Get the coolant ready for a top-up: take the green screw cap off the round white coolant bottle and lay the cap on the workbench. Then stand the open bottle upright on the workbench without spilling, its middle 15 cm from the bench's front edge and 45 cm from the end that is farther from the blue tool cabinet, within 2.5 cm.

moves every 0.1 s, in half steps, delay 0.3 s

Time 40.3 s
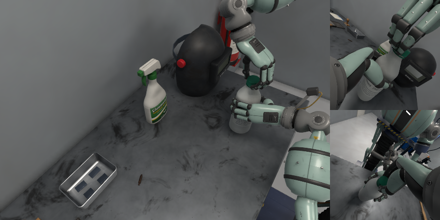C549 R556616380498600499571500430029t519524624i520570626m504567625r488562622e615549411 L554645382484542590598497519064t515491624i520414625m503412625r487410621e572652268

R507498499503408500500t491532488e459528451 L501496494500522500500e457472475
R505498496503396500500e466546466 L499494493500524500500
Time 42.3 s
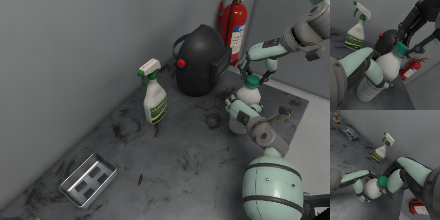C549 R559615378501600503406500533029t515525624i521569626m504568625r488562622e635541425 L557645383549542576585497447064t515491624i520414625m503412625r487410621e544626247

R503498498499438498500 L502496496501510502500
R502492499497460500500
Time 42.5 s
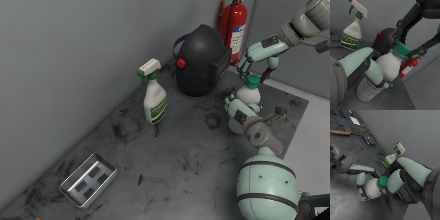C549 R559615379500600503400500502029t515525624i521569626m504568625r488562622e641543430 L557645383554541573582496442064t514492624i520414626m503412625r487410621e542622247

R503484498
R505470496 L502496496
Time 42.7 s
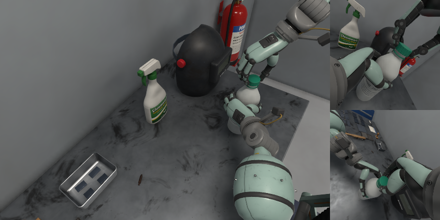C549 R559615379500600504403501477029t515525624i521569626m504568625r488562622e645545432 L557645383556542571579497439064t514492624i520414626m503412625r487410621e540620247

R506460495
R505470496
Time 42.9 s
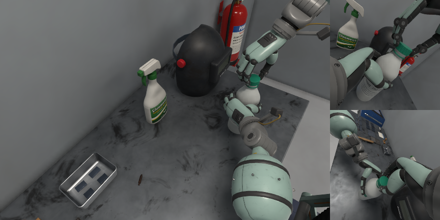C549 R559614379499600503406500466029t515525624i521569626m504568625r488562622e646546433 L557645383557541571578497438064t514492624i520414626m503412625r487410621e539619247

R505488496500500500500e489502496
R503498498
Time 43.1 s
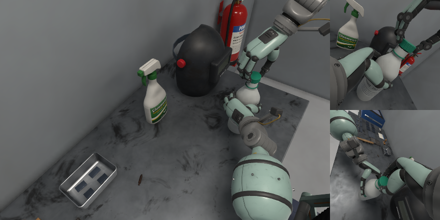C549 R559611379499600503406500466029t515525624i521569626m504568625r488562622e647545433 L557645383557542571578497438064t514492624i520414626m504412625r487410621e539618247

hold
hold
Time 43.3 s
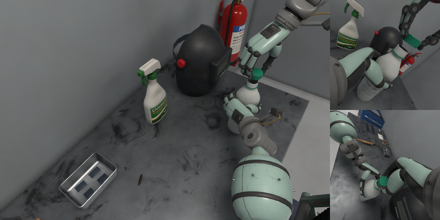C549 R559608379499600502406500466029t515525624i521569626m504568625r488562622e648544433 L557645383557541571578497438064t514492624i520414626m504412625r487410621e539618247

hold
R503498495 L508496497
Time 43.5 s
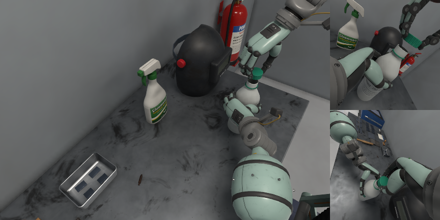C549 R559608379499600503406500466029t515525624i521569626m504568625r488562622e648543433 L556645383557541571578497438064t514492624i520414626m504412625r487410621e539618247

hold
L508498497
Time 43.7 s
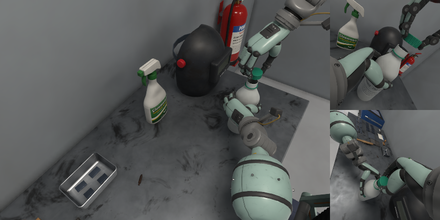C549 R559609379499600503406500466029t515525624i521569626m504568625r488562622e648543433 L556645383557541571578497438064t514492624i520414626m504412625r487410621e539618247

hold
hold
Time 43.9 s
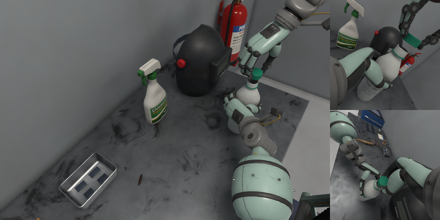C549 R559608379499600503406500466029t515525624i521569626m504568625r488562622e648543433 L557645383557541571578497438064t514492624i520414626m504412625r487410621e539618247

L503496498
R512498506500502500500 Lt504465493i500518498
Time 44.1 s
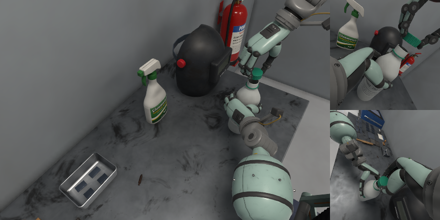C549 R559608379499600502406500466029t515525624i521569626m504568625r488562622e648543433 L557645383557541571578497438064t514492624i520414626m504412625r487410621e540619247

R528498526500508500500
R545498551500514500500
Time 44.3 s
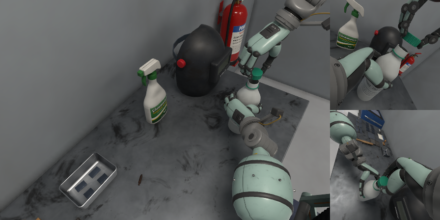C549 R559609379499600502406500466029t515525624i521569626m504568625r488562622e648543433 L557645383557541571578497438064t514492624i520414626m504412625r487410621e540619247

R563496570500518500500
R571502581500520500500e579522527
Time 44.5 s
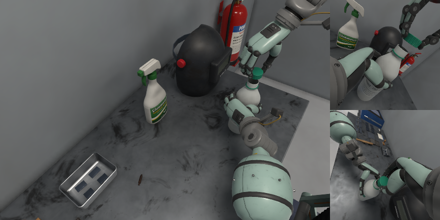C549 R560608380500600502405500467029t515525624i521569626m504568625r488562622e648543433 L557645383557541571578497438063t514491624i520414625m504412625r487410621e540619247

R572516583500520500500e583528524
R566538575500522500500e566538519
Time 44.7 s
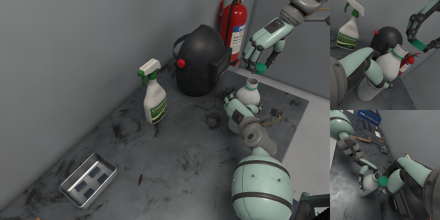C549 R565608387500600502404500473029t515525624i521569626m504568625r488562622e654544436 L557645383557541571578497438063t514491624i520414625m504412625r487410621e540619247

R556566562502522499500
R543588545502522499500
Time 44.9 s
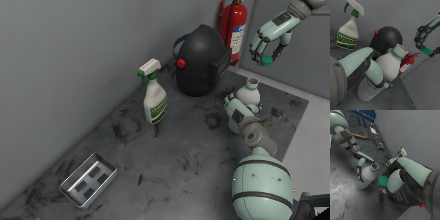C549 R572609396499600502402500480029t515525624i521569626m504568625r488562622e665545439 L557645383557541571578497438063t514491624i520414625m504412625r487410621e540619247

R528604526499522498500
R515610513500522500500
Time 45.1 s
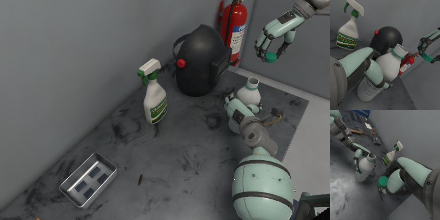C549 R579614404499600502401499488029t515525624i521569626m504568625r488562622e675549441 L557645383557541571578497438063t515491624i520414625m504412625r487410621e539619247

R512612509502522499500
R511612504502518499500
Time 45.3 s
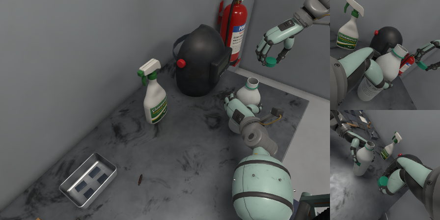C549 R583624408500600502400500496029t515525624i521569626m504568625r488562622e679554443 L557645383557541571578497438063t515491624i520414625m504412625r487410621e540619247

R510612503500510500500e462564504
R507606502e461558502
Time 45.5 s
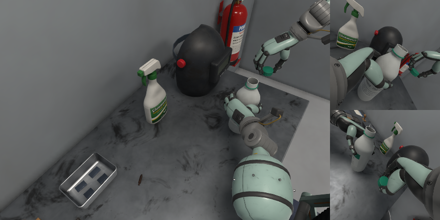C549 R584636410500600502400500504029t515525624i521569626m504568625r488562622e679561444 L557645383557541571578497438063t515491624i520414625m504412625r487410621e540619247

R504596502e462556497
R503582500e466552496
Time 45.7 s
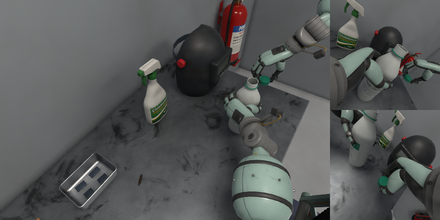C549 R584648410501600502401501510029t515525624i521569626m504568625r488562622e677568445 L557645383557541571578497438063t515491624i520414625m504412625r487410621e540619247

R500566497e471546495
R503554498e478544494
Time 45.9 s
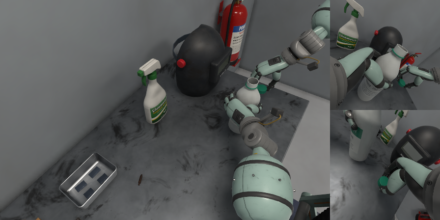C549 R585659411501600502401501511029t515525624i521569626m504568625r488562622e674574445 L557645383557541571578497438063t515491624i520414625m504412625r487410621e540619247

R502534496e482538494
R502522496
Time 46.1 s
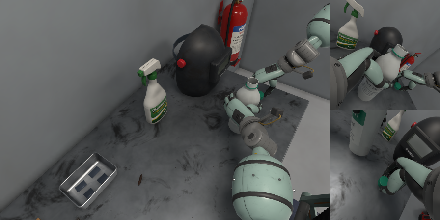C549 R585668411501600502401501511029t515525624i521569626m504568625r488562622e673579445 L557645383557541571578497438063t515491624i520414625m504412625r487410621e539619247

Rt504532488
R503500498501500502500
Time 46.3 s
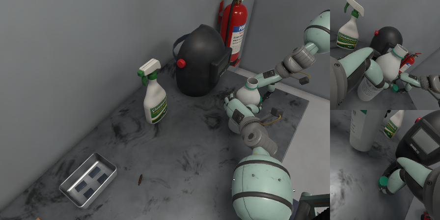C549 R584673411501600502401501511029t515525624i521569626m504568625r488562622e672584444 L557645383557541571578497438063t515491624i520414625m504412625r487410621e539619247

hold
hold
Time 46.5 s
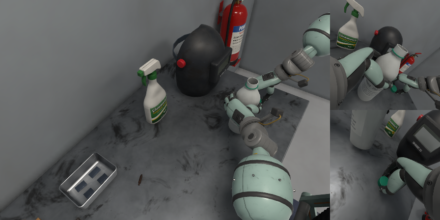C549 R584675411501600502401501511029t515525624i521569626m504568625r488562622e672587444 L557645383557541571578497438063t515491624i520414625m504412625r487410621e540619247

Rt501519495i500487497m500494498 L498496484
Rt500502500i500499500m500499500 L490496467
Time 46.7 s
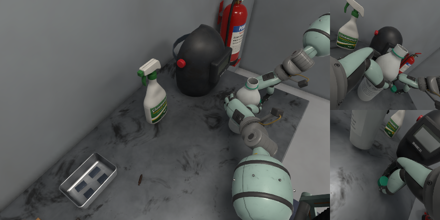C549 R584675411500600502401500511029t516525624i521569626m504568625r488562622e672588444 L557645383557541571578497438063t515491624i520414625m504412625r487410621e539619247

Rt500499500i500501500m500501500r500501500 L480496452
L476496443
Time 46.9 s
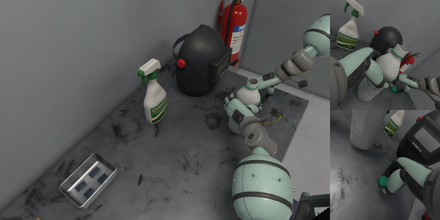C549 R584675411500600502401500511029t516525624i521569626m504568625r488562622e672588444 L557645383557541571578497438063t515491624i520414625m504412625r487410621e539619247

Rt500500499i499501500m500501500r500502500 L474496437498502501500
Rm500501500r500502500 L475494433
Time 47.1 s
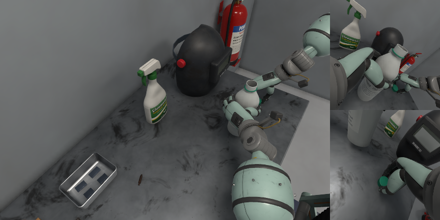C549 R584675411500600502401500511031t516523625i522570626m504569626r488562622e672588444 L555645379557541571578497438063t515491624i520414625m504412625r487410621e540617244

Rt500497500i500505500m500505500r500505500 L475496433
R503496498t500493500i500508499m500508499r500510500 L478500436
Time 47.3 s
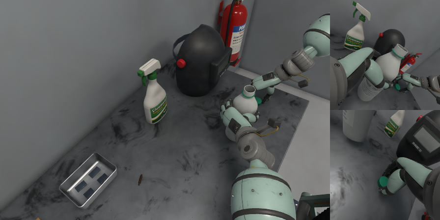C549 R584675411500600502401500511033t516522624i521571626m504570626r488563622e672588444 L552645373557542571578497438063t515491624i520414625m504412625r487410621e540614238

R503478498t500491500i500512499m500509500r500511500 L478500439
R503454500t500492500i500510499m500509500r500512500 L480500442
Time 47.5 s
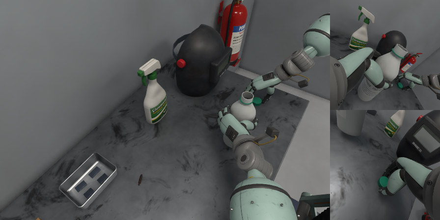C549 R584675411500600502401500511034t516522624i521571626m504570626r488564622e672588444 L549645366558542570578497437063t515491624i520414625m504412625r487410621e540609232

R508428504i500504500m500505500r500510500 L481502446
R518410506 L486506455
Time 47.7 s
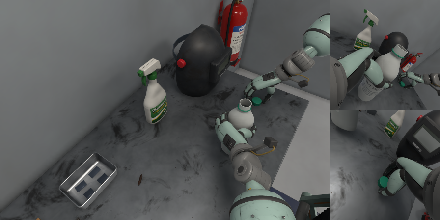C549 R584674411500600502401500511044t515517624i521577625m504576625r488571622e672587444 L546645359558542570578497437063t515491624i520414625m504412625r487410621e541605226

R531408511i500498500 L493512468
R541418516 L501518479
